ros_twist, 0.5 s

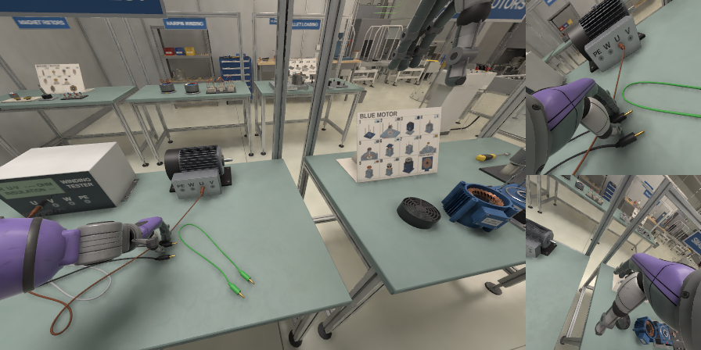R 442 -199 487, 0 0 -100, 100 0 0, 96, tips 15 -12 123, 21 106 124, 4 106 125, -13 107 122. L 428 325 16, 2 -6 -100, -97 -23 -1, 24, tips 15 -28 124, 23 -66 125, 7 -68 126, -10 -40 66. Base. Camera 153 4 521, 78 4 -63, 5 -100 0

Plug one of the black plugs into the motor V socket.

right_twist: {linear: {x: 0.000, y: 0.000, z: 0.000}, angular: {x: 0.00, y: 0.00, z: 0.00}}
right_gripper: {position: 0.096}
right_thumb: {thumb_x: 0.000, thumb_y: 0.000, thumb_z: 0.000}
right_index: {index_x: 0.000, index_y: 0.000, index_z: 0.000}
right_middle: {middle_x: 0.000, middle_y: 0.000, middle_z: 0.000}
right_ring: {ring_x: 0.000, ring_y: 0.000, ring_z: 0.000}
left_twist: {linear: {x: -0.002, y: 0.004, z: -0.001}, angular: {x: 0.00, y: 0.00, z: 0.00}}
left_gripper: {position: 0.020}
left_thumb: {thumb_x: 0.000, thumb_y: -0.003, thumb_z: -0.001}
left_index: {index_x: 0.000, index_y: 0.003, index_z: 0.000}
left_middle: {middle_x: -0.002, middle_y: 0.009, middle_z: -0.002}
left_ring: {ring_x: 0.000, ring_y: 0.000, ring_z: 0.000}
cmd_vel: {linear: {x: 0.000, y: 0.000}, angular: {z: 0.000}}
